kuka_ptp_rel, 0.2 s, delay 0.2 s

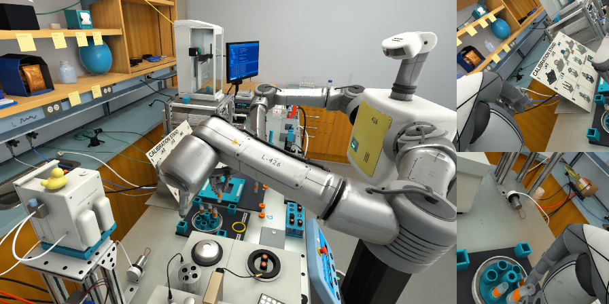R joints 81 36 -92 107 43 -56 76, 645 48 153, 0 -1 -100, 87 49 -1, 4, tips 16 35 134, 18 63 135, 7 48 68, -11 46 60. L joints 68 73 -50 84 121 -59 -38, 726 336 351, 13 -23 -96, -50 83 -26, 104, tips 9 10 133, 25 -112 135, 6 -113 135, -11 -113 131. Torso joints 857. Base. Camera 577 830 731, 4 -89 -46, -100 -6 3

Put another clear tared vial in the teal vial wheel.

R: PTP_REL {A1 -1.86, A2 -3.25, A3 -0.63, A4 -4.20, A5 -1.78, A6 1.19, A7 -0.01}
R: GRIP(0.0)
L: PTP_REL {A1 -0.02, A2 0.05, A3 -0.06, A4 0.28, A5 -0.10, A6 0.17, A7 0.18}
